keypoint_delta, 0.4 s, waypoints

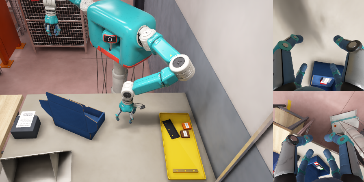R -520 733 1274, -9 99 -9, 97 7 -25, 39, tips 0 -26 123, 27 0 123, 0 26 123, -26 0 123. L 2 940 758, -3 100 4, 55 5 -84, 87, tips 0 51 123, 51 0 123, 0 -50 123, -50 0 123. Base. Camera 1061, 5 70 72, 100 -7 0

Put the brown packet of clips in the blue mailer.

R500500500496500501504500499t500500500i499500500m500500500r500500500 L634506489538491502520510488t500500500i500500500m500500500r500500500 B500500500
